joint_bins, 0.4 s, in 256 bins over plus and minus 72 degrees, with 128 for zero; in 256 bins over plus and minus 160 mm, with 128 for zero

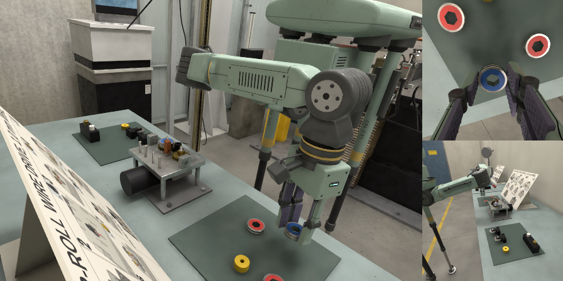R joints 15 105 -81 105 -73 95 110, 591 301 66, 0 0 -100, -31 -95 0, 36. Torso joints 618. Base. Camera 958 459 390, -60 -68 -43, -77 63 9

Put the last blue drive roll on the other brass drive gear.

143 134 135 132 136 131 144 48 127 128 128 128
